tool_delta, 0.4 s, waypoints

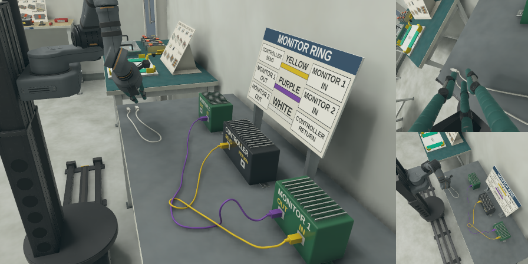R -246 458 1231, 8 71 70, 99 2 -13, 28. Base. Camera 560, 0 45 89, 100 0 0

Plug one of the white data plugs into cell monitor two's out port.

R498430520554511504500 B500500500
